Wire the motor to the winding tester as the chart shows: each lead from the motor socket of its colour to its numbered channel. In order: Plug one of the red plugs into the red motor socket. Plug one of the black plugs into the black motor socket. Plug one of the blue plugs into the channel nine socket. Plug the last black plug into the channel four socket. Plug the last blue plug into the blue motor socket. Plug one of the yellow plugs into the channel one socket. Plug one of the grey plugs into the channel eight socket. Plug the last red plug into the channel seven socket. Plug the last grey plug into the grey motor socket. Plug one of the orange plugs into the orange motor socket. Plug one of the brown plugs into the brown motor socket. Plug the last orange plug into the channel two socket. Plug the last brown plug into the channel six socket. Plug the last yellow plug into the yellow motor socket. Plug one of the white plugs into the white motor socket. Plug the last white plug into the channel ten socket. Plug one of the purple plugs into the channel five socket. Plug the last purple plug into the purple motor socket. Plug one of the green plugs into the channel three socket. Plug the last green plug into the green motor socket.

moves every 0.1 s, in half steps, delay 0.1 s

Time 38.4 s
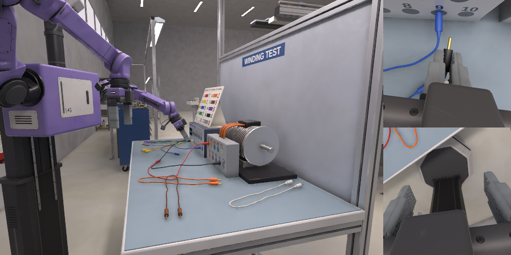C508 R437526440500600500486500401094e395434378 L495563561550587506513499401011e400490600

L534486548503480499500
L529494525
L517498510
hold
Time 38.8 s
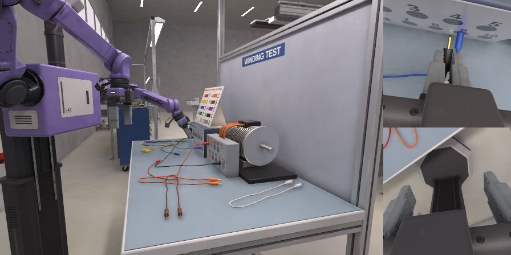C508 R437526440500600500486500401094e395434378 L499561569549586512525500403011e401489600

L502498501500500500500
L500500500
hold
hold
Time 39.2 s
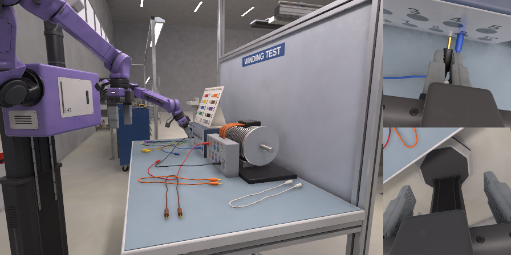C508 R437526440500600500486500401094e395434378 L499561569549586512525500403011e402487599

L508502502499500506500
L516500505498500511500
L522500506498500511500
L523498504
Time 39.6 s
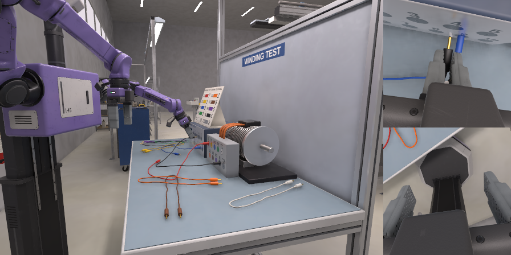C508 R437526440500600500486500401094e395434378 L501561570546588512525500403011e404485598

L525498506
L525498506
L525498506
L528498508
